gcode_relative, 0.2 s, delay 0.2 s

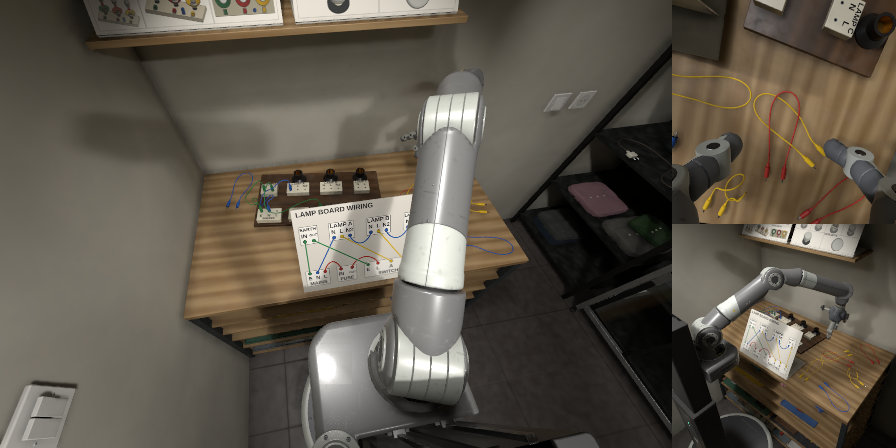R 695 -299 205, 2 13 -99, 98 18 4, 81, tips 0 -54 176, 30 125 157, 0 51 178, -30 125 157. Base. Head -9 55. Camera 11 145 875, 56 -9 -82, -16 -99 0

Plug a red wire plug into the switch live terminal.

G91 G1 X-1.5 Y-42.7 Z-30.3 A-1.8 B-1.7 C-0.7 S81.9
